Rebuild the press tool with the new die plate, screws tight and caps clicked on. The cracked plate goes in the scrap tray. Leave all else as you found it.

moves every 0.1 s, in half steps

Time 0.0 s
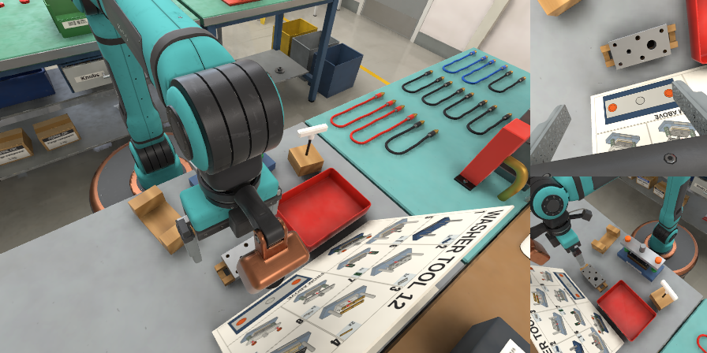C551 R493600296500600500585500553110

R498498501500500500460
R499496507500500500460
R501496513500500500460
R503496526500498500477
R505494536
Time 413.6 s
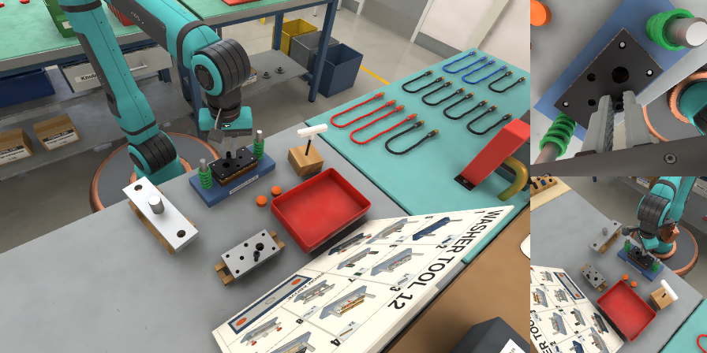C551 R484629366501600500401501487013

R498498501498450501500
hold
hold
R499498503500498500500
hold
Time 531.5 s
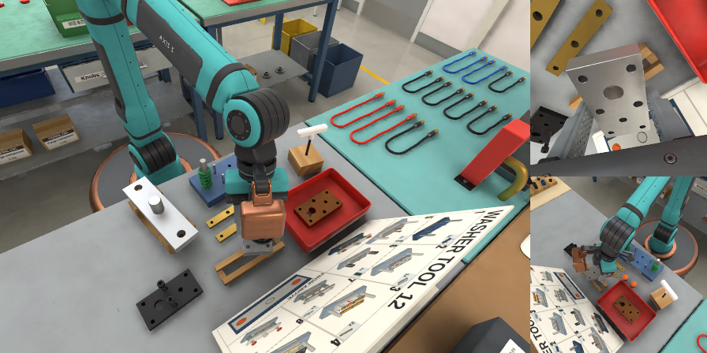C551 R503628315505593464599500513056

R501494513499464498500
R501494513499464498500
R502494515500462500500
R502492515498462501500
R503492517500464500500
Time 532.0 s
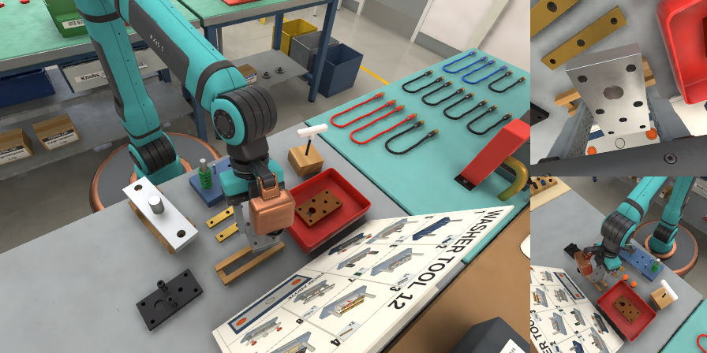C551 R503628318514593467592500539056

R502494515500464500500
R502494515499464498500
R502494515499464498500
R500492516499464498500
R501492518500464500500
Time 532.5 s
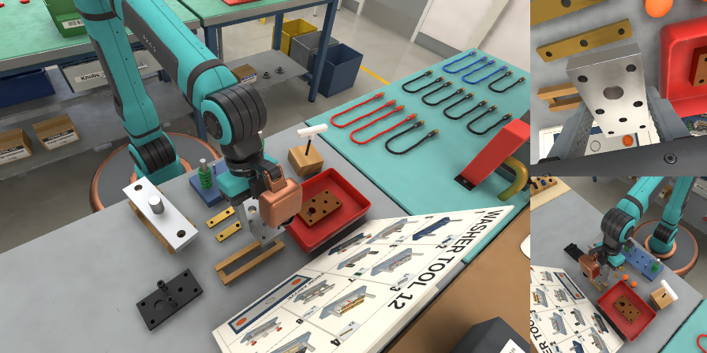C551 R504628321523593471578500562056

R501492518500464500500
R499492519500464500500
R499492519500464500500
R498490522500464500500
R498490522500464500500
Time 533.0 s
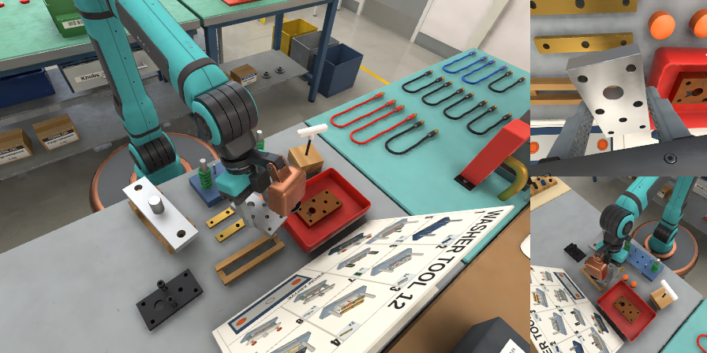C551 R504628325529593478559500580056

R498492522500464500500
R498492520499462498500
R498492522499462498500
R498492522499464498500
R498492522500464500500
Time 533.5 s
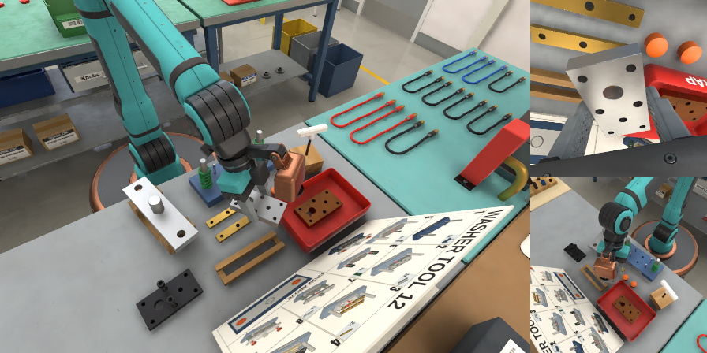C551 R504627329534593487536500593056

R498492520500464500500
R498492520500464500500
R498492520500464500500
R497492523500464500500
R496492521500464500500
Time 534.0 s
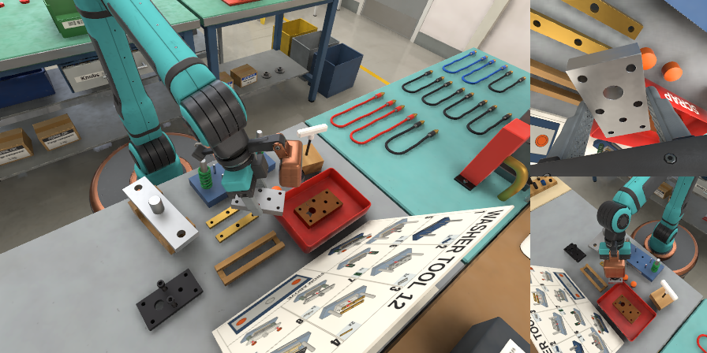C551 R504627333536593496510501599056

R496490521502464499500
R498490520500464500500
R498492520500462500500
R498492520500462500500
R496492521500464500500
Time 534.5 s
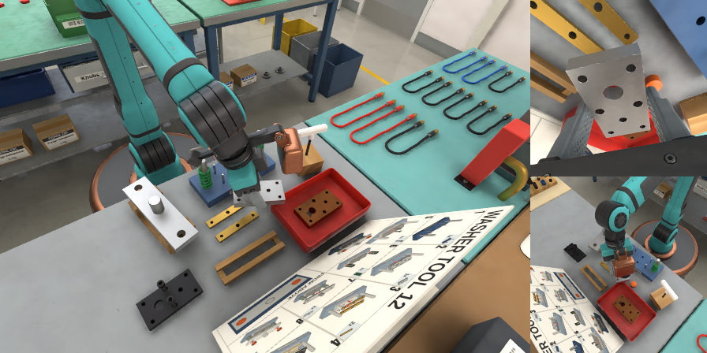C551 R504627337536593505483501599056

R496490521502464499500
R497492523500464500500
R496492521500464500500
R496492521500464500500
R495492519500466500500
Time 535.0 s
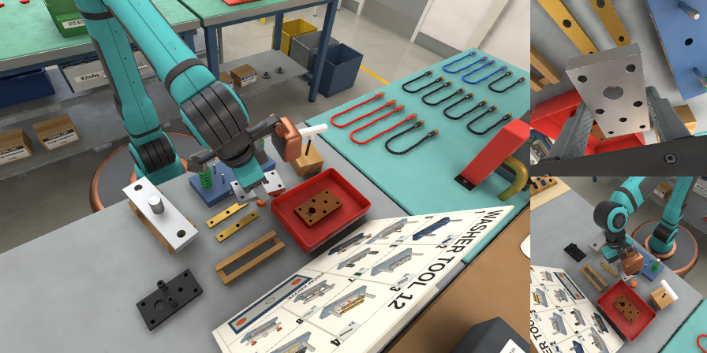C551 R503626341533593515458501591056

R497492518502470499500
R496492516500474500500
R496492514502476499500
R495492512500480500500
R496492509500484500500
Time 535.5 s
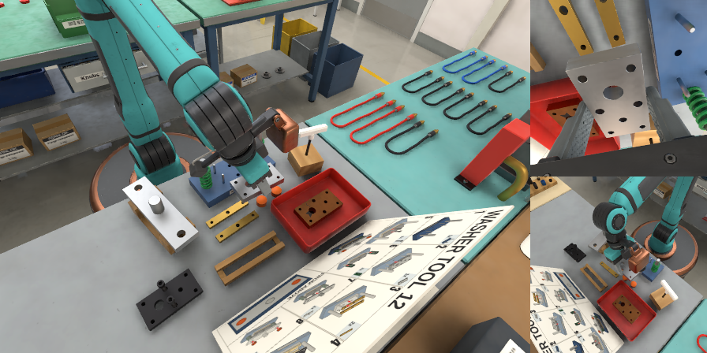C551 R503626344529593521441500581056

R497492506500488500500
R499492505500490500500
R498494504
hold
hold
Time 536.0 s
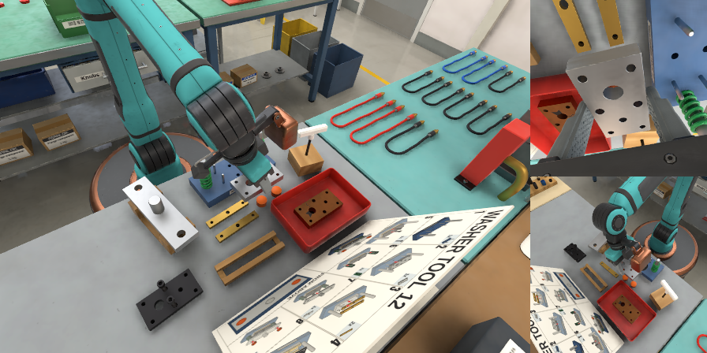C551 R503625345527593523436500577056

hold
hold
R495494503
R492492507
R487492514
R483492519
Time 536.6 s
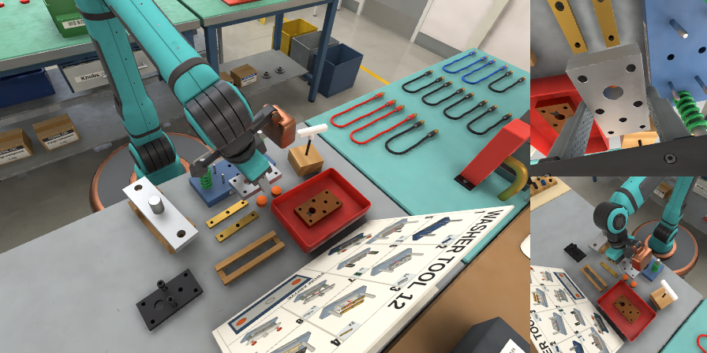C551 R502625346528593523436500577056

R480492525
R475490528
R471490535502500499500
R467490539
R465492540
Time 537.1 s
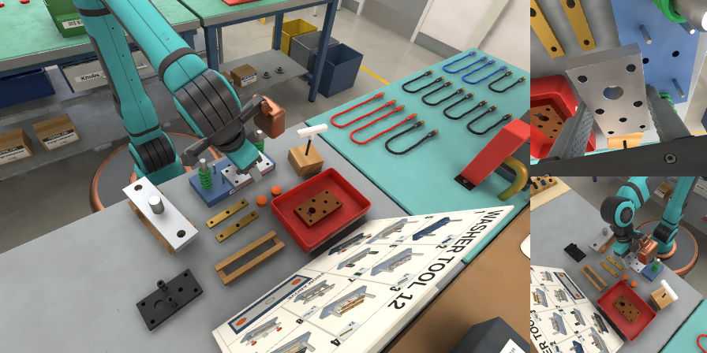C551 R496625353528593523436500577056

R465494540
R464494539
R465494540
R466496538
R470496533
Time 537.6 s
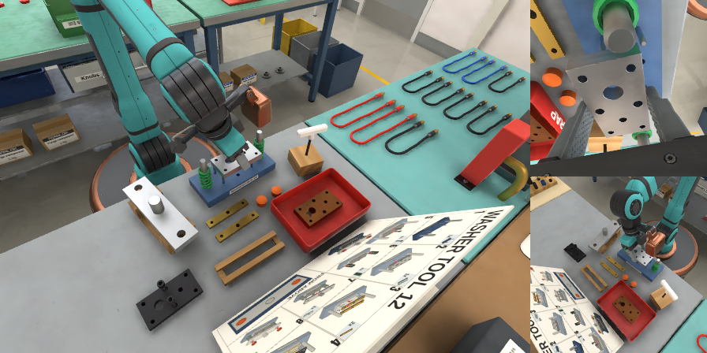C551 R490625361528593523436500577056

R479502524
R487508514
R495510507
R498510504
hold
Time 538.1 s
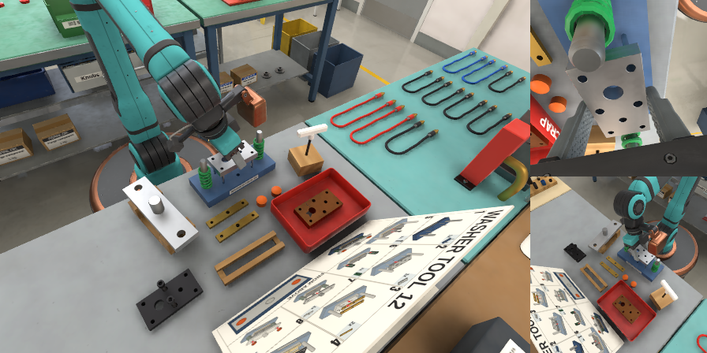C551 R488627363528593523436500577056

hold
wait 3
R499496503
R499498503
R499500503
R498500501
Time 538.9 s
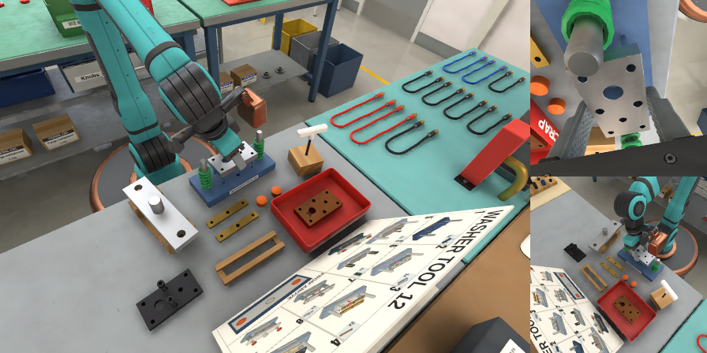C551 R488628364528593523436500577056

R498500501
R498500501
R498500501
R498500501
R497500499
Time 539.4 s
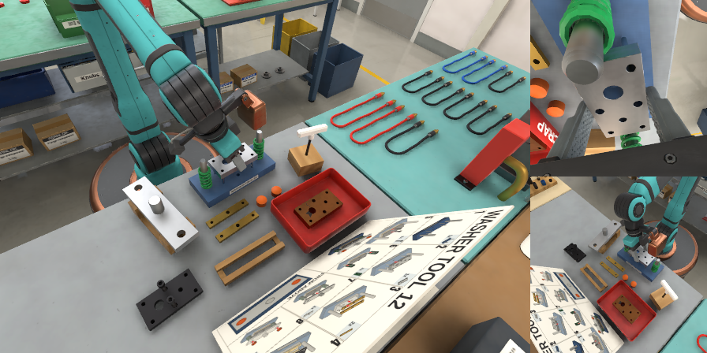C551 R488630364528593524436500577056

R497500499
R497500499
R498500501
R498502501
R498504501
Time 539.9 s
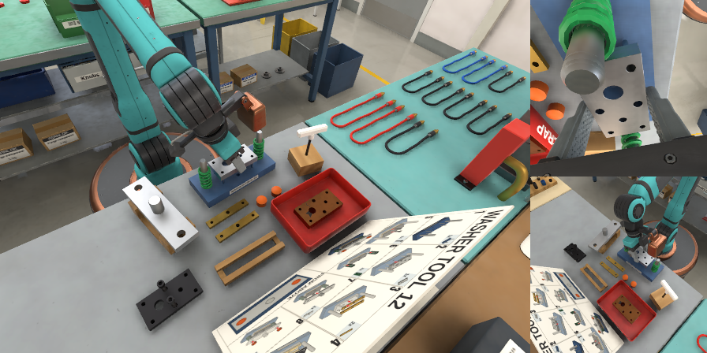C551 R488631364528593523436500577056

R498506501
R498506501
R498506501
R498504501
R498504501
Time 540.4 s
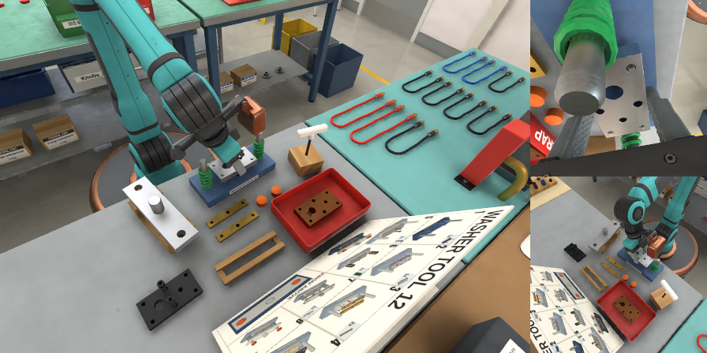C551 R488633364528593524436500577056

R498504501
R498506501
R498506501
R498506501
R498504501
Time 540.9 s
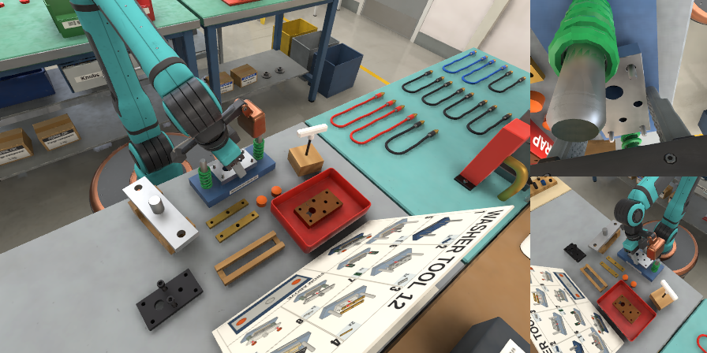C551 R488636364528593523436500577056

R498502501
R498500501
R498500501
R498500501
R498500501
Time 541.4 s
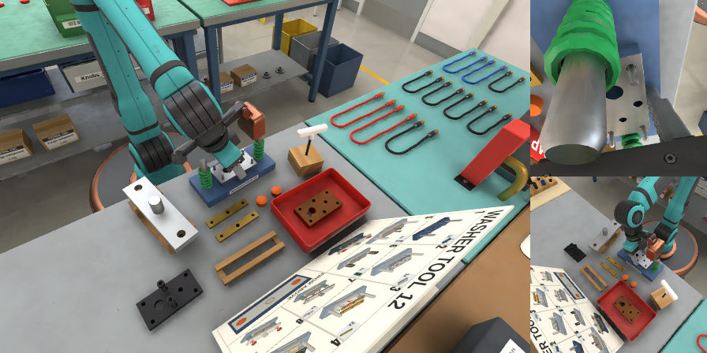C551 R488637364528593523436500577056

R498500501
R498500501
R498502501
hold
R498494501
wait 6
R499498503500500500515
R499498503500500500512
hold
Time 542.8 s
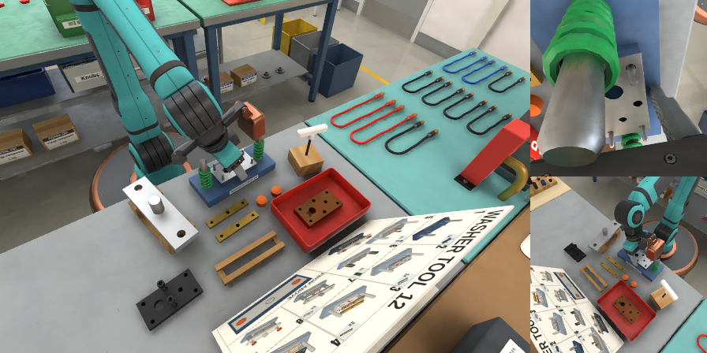C551 R488637364528593523436500577068

hold
hold
R498498501
hold
R498496501
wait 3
R498492501
R497484502
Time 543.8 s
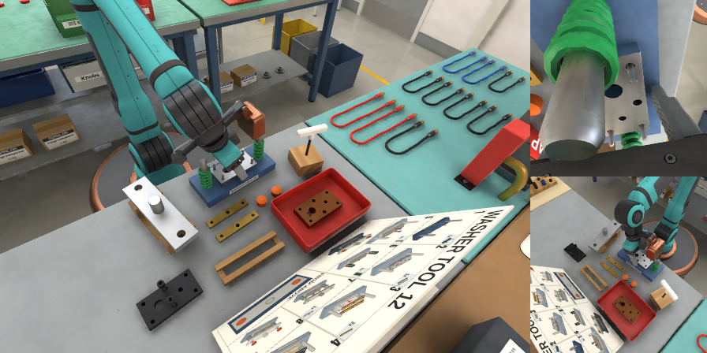C551 R488636364528593524436500577068

R497468502
R498454501
R500438500
R502430496498500501462
R513432486497500502500
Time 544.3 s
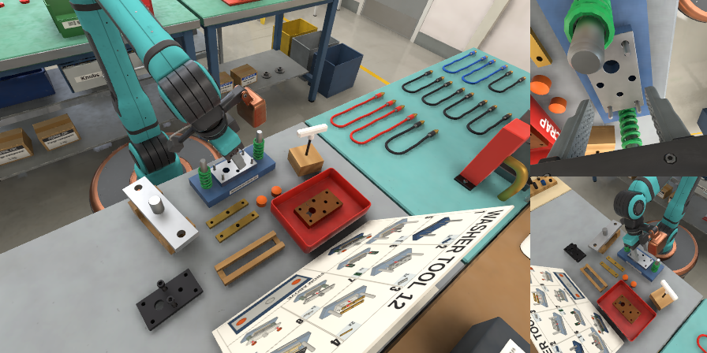C551 R488626363528593523436500577045

R522442469494500506500
R525462451493500508500
R522482437493500511500
R505498428492500509500
R489510421492500509500
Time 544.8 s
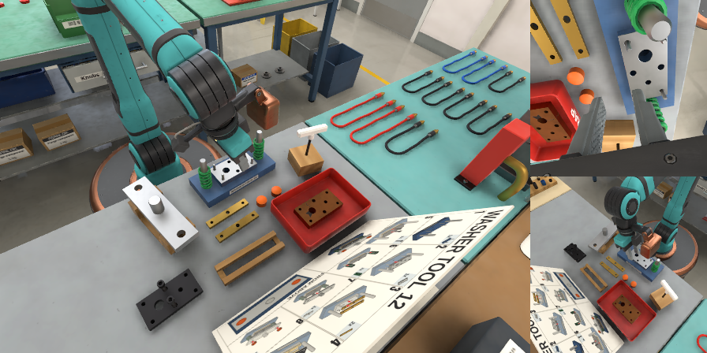C551 R492620352522596519436500577030

R474516418492500509500
R470522418492500509500
R471528425492500509500
R475538436492500507500
R481550455494500506500
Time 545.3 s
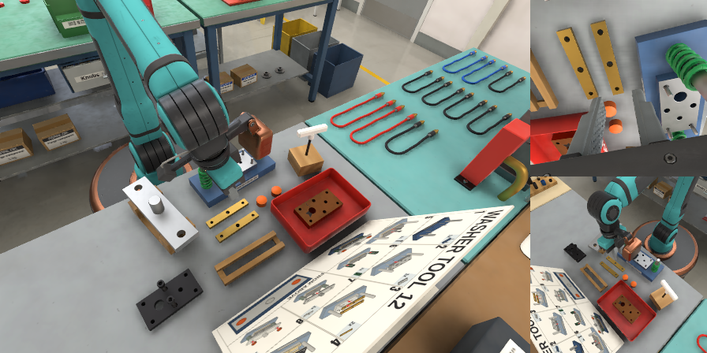C551 R486626336516598514436500577030

R488560475
R494562490
R496556498
R498542501
R499530503
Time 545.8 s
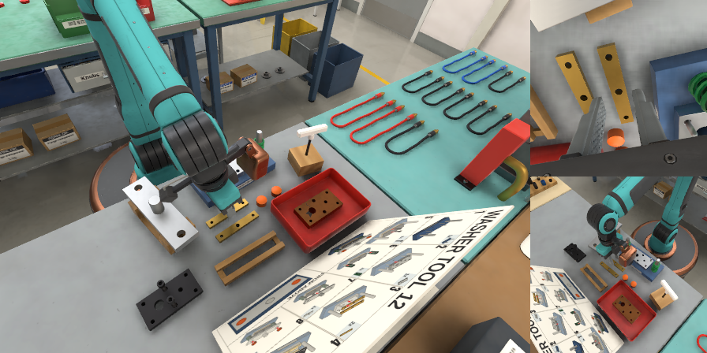C551 R485638334515598513436500577030

R499516503
hold
hold
hold
R498498501500500500497
R498502501
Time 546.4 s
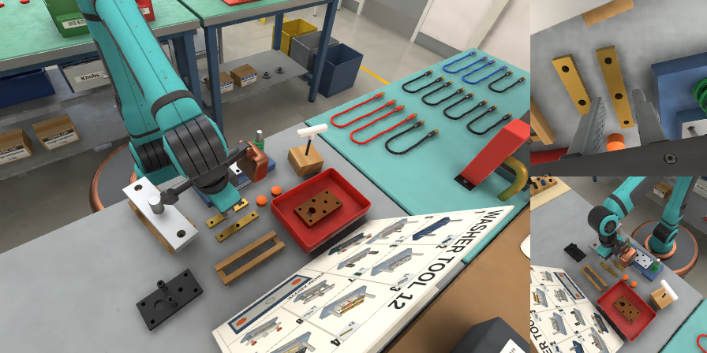C551 R485640334515598512436500577027

R498506501
R499508503
R499510503
R499508503
R498508501
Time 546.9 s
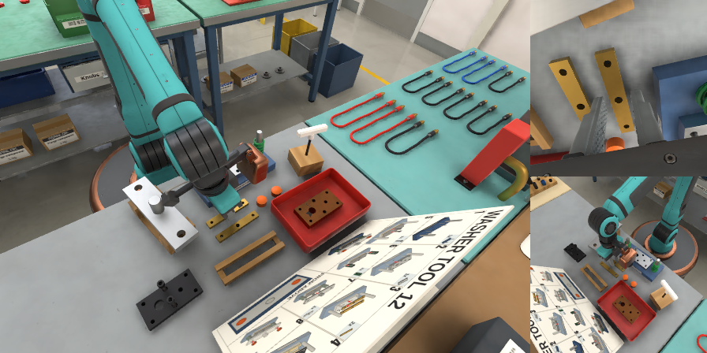C551 R485641334515598513436500577027

R498506501
R498506501
R498506501
R500506500
hold
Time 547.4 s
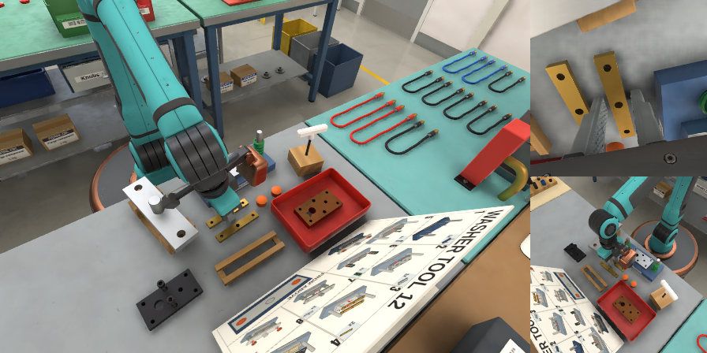C551 R485643334515598513436500577027

R500502500
R499502503
R499502503
R499504503
R498498501
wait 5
R499498503500500500473
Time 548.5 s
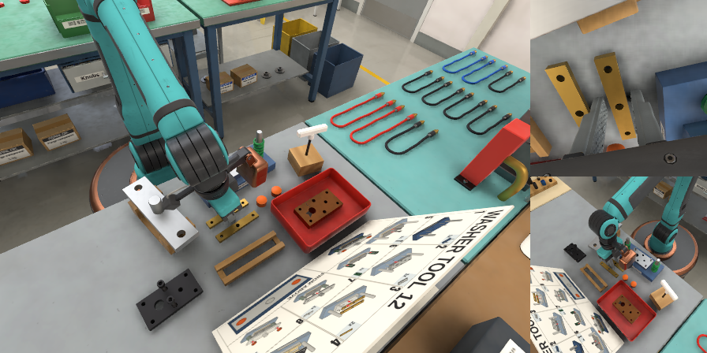C551 R485644334515598513436500577027

hold
hold
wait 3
R498494501
R498490501
R498484501
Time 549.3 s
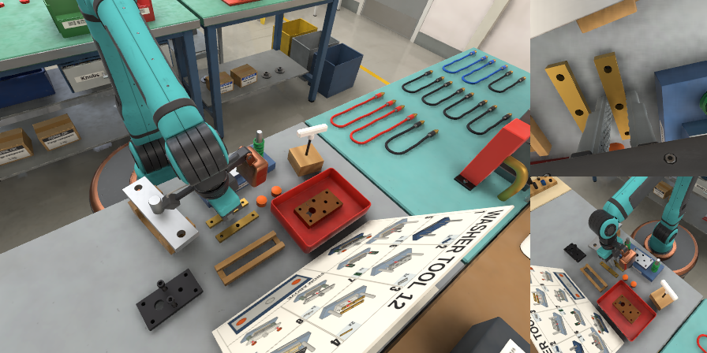C551 R485643334515598513436500577018

R498480501
R500476500
R500472500
R500470500
R499470503
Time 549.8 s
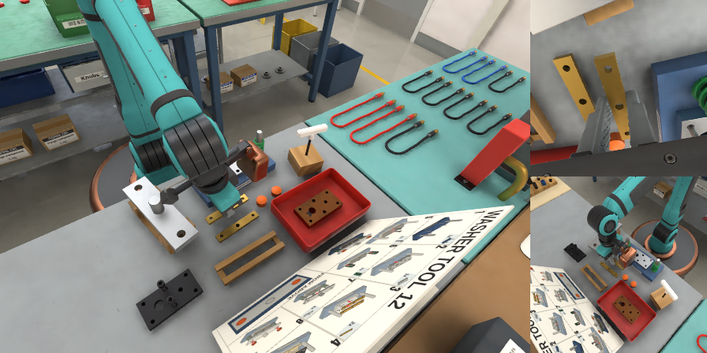C551 R485639334515598513436500577018

R499470503
R499472503
R498474501
R498478501
R498480501
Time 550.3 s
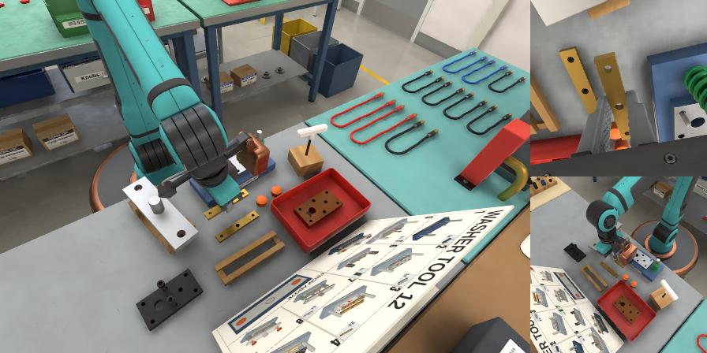C551 R485634334515598513436500577018

R498484501
hold
hold
hold
R503496505
R506494510
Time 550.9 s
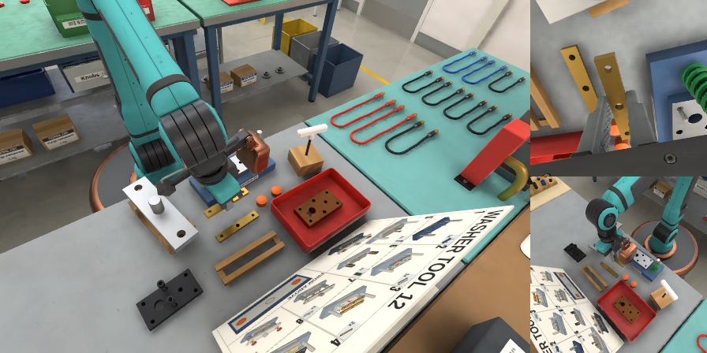C551 R485632334515598513436500577018

R510490517
R513488523
R519484529
R524482535
R530478540
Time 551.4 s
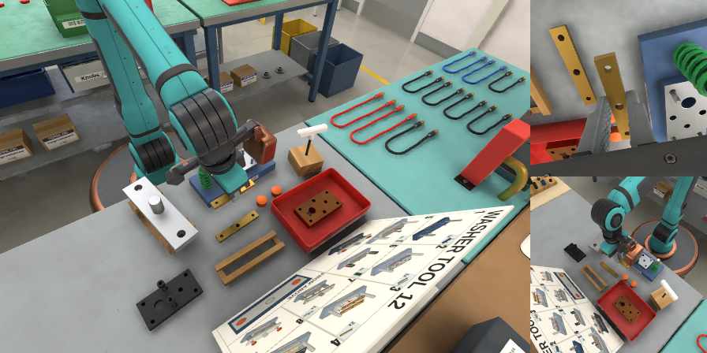C551 R489630339515598512436500577018

R534476547
R534476552
R531476554
R516480556
R498484557
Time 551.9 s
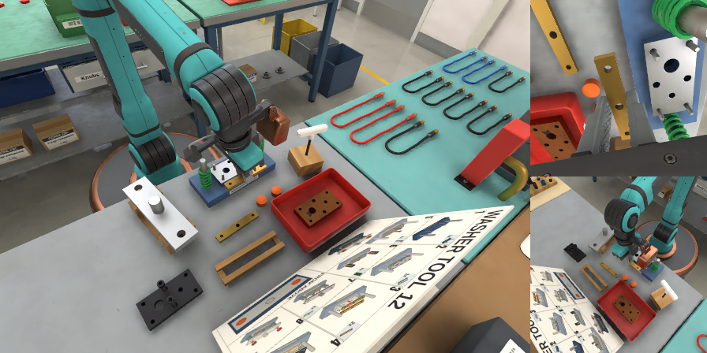C551 R495626348515598512436500577018

R478490559
R466494558
R457496557
R457496554
R457496550
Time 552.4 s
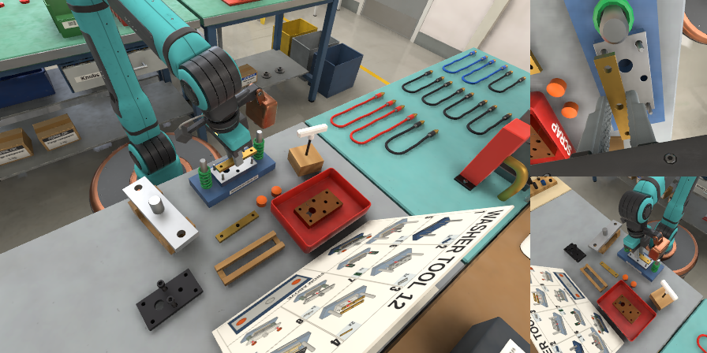C551 R488625361515598512436500577018

R465498543
R472504532
R483510519
R492514509
R496514505
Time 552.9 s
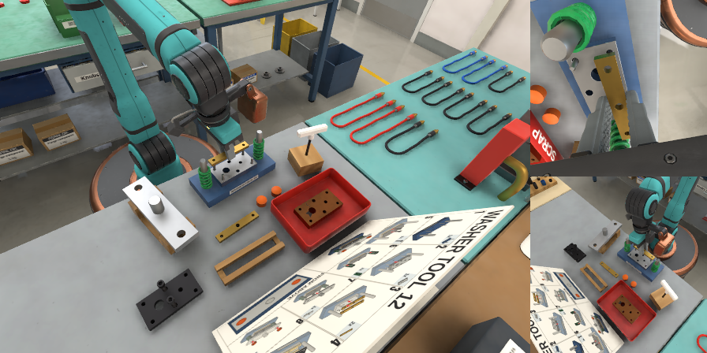C551 R484627366515598513436500577018

R498508504
hold
R498498501
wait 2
R498498501
R498500501
R498502501
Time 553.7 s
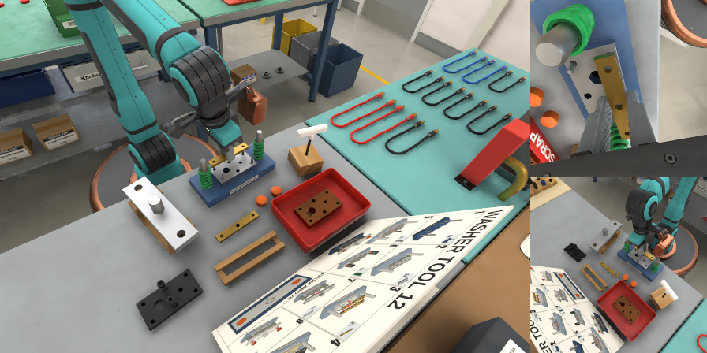C551 R484628366515598513436500577018

R498502501
R498502501
R498504501
R498504501
R498504501
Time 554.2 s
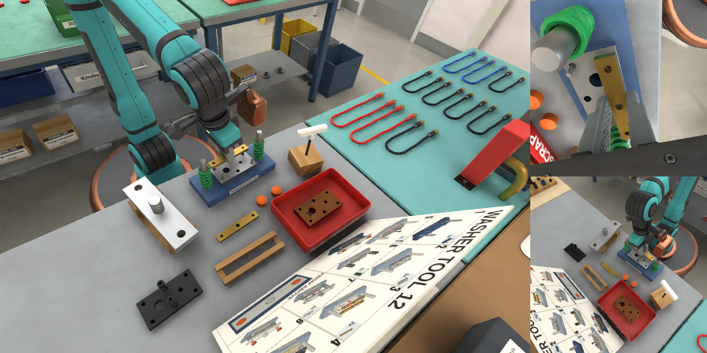C551 R484630366515598513436500577018

R499504503
R499504503
R501504502
R500504500
R498504501
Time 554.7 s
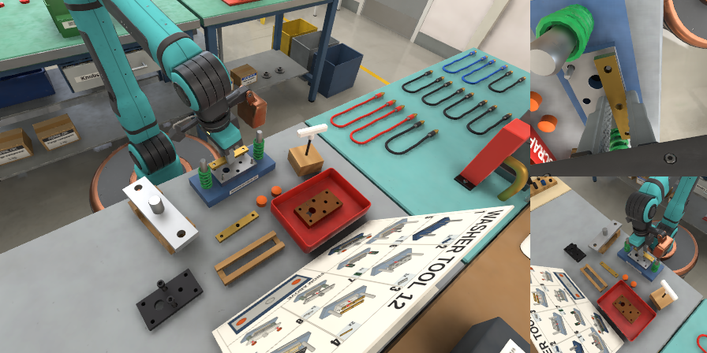C551 R484631366515598513436500577018

R498506501
R498506501
R498506501
R498504501
R499504503
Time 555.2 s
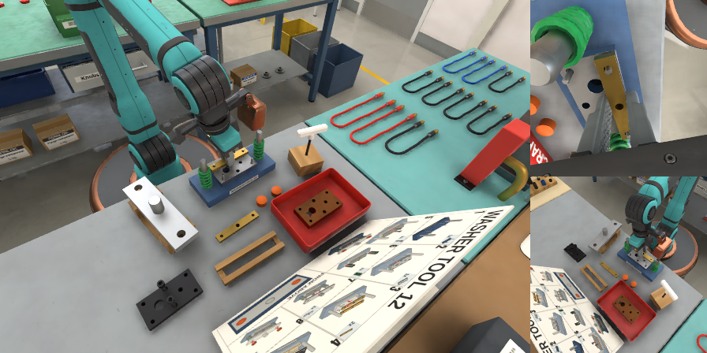C551 R484633366515598513436500577018

R501502502
R501502502
R500504500
R498504501
R498504501
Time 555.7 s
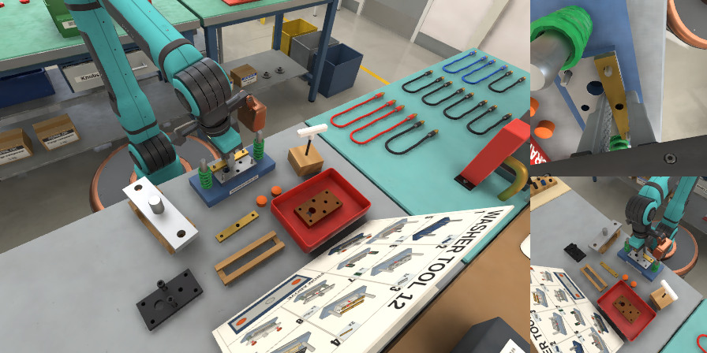C551 R484634366515598513436500577018

R498504501
R498506501
R498498501
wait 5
R498498501500500500515
R498498501500500500509
hold
hold
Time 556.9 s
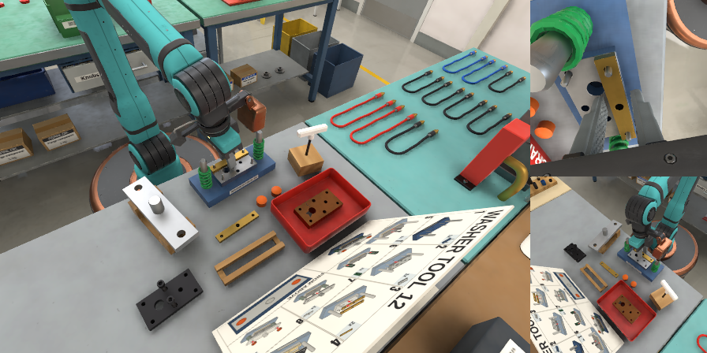C551 R484634366515598513436500577027

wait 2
R501490502
R501482502
R500466500
R499454498
R506448490
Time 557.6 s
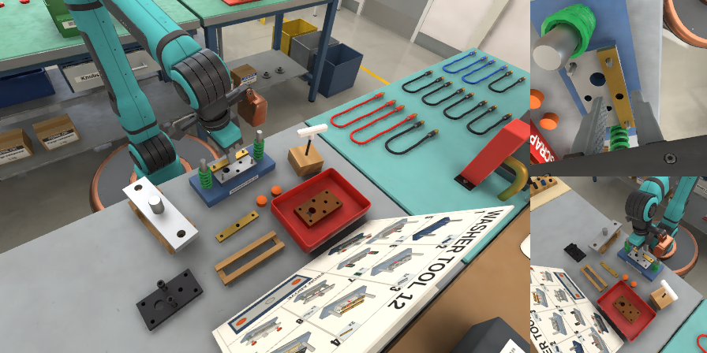C551 R484628366515598513436500577027

R518452478
R535464460501500497500
R548480443502500496500
R556490433
R554496430502500496500
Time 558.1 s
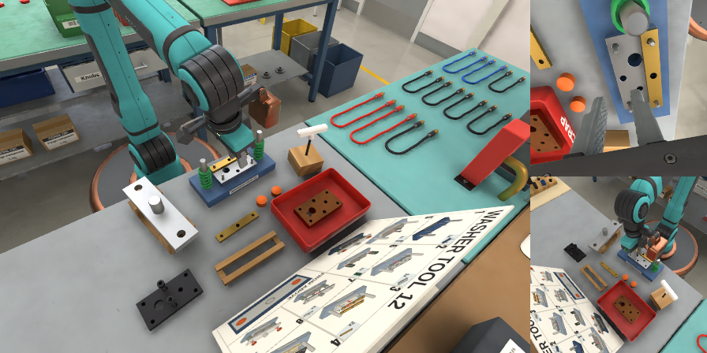C551 R492623356516598514436500577027

R542500428
R526506425
R507514420
R492522417
R481526414
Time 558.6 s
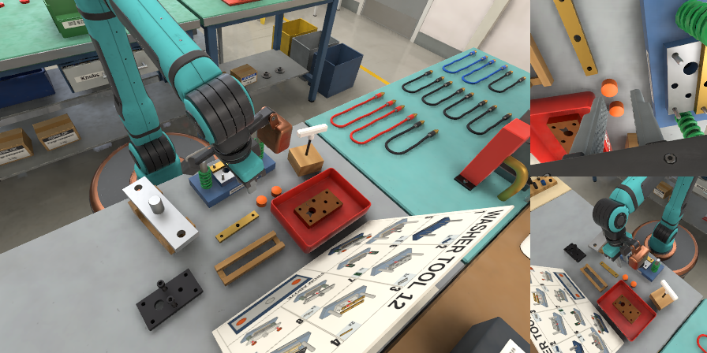C551 R496626339518597515436500577027

R478528418
R482534428
R486542443500500500500
R489550465
R493552483
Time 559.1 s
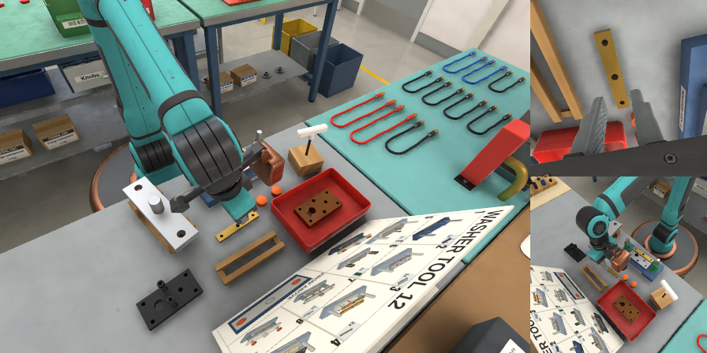C551 R493634326518597515436500577027

R495542496
R497532499
R500516500
R500506500
hold
